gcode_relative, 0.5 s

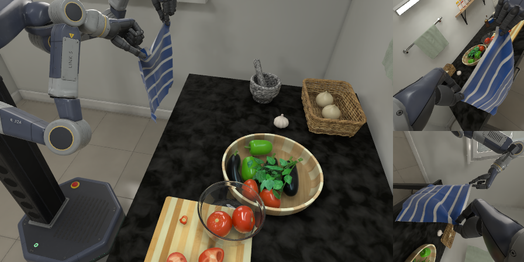R 481 109 323, 70 7 -71, -9 100 0, 0, tips 13 40 125, 17 51 126, 6 45 63, -10 43 56, -22 42 51. L 482 363 324, 18 -10 -98, -87 46 -20, 0, tips 15 -40 125, 16 -52 126, 6 -45 63, -10 -43 56, -22 -42 51. Camera 806 -631 734, -15 72 -68, 98 21 1

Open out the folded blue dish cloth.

T1 G91 G1 X0.0 Y0.0 Z0.0 A0.0 B0.0 C0.0 S0.5
